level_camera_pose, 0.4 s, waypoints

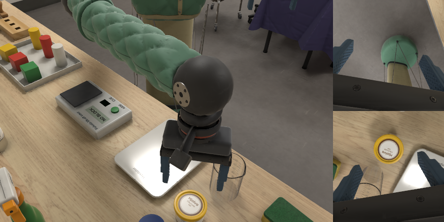R 50 465 326, -2 100 -9, -98 0 17, 92. L 299 327 819, 0 100 0, -100 0 0, 110. Camera 601, 0 67 75, 100 0 0
R513616331498600491402500517092 L575582455500600500400500500110

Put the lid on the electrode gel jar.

done
